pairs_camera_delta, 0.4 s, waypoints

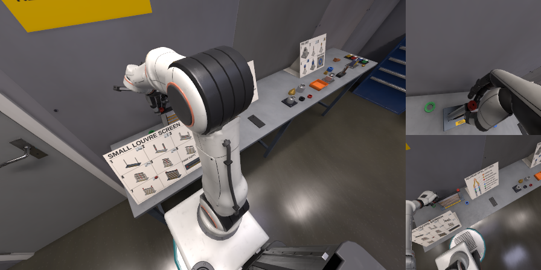R -235 -144 806, 1 62 78, 10 -78 62, 34, tips 21 39 177, 34 94 178, 9 94 178, -14 57 94, -30 55 84. Base. Head -34 52. Camera 778, 0 -62 -79

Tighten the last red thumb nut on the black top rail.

position x=+2 y=-1 z=-1 rotation rx=+0.2 ry=-14.9 rz=-18.4 grip=+1 thumb thumb_x=-1 thumb_y=-1 thumb_z=+0 index index_x=+0 index_y=+0 index_z=+0 middle middle_x=+0 middle_y=+0 middle_z=+0 ring ring_x=+0 ring_y=+0 ring_z=+0 little little_x=+0 little_y=+0 little_z=+0 | base forward=+0 left=+0 turn_left=+0.0
